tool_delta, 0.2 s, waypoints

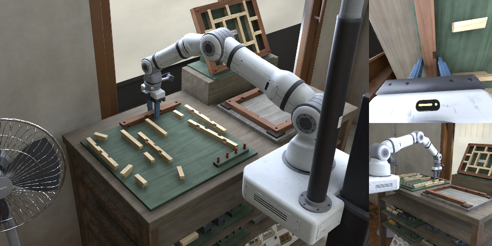R -119 967 1573, 0 100 -1, 63 -1 -78, 38. Camera 996, 1 54 84, 100 -1 0

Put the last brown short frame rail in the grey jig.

R500500500500500500462
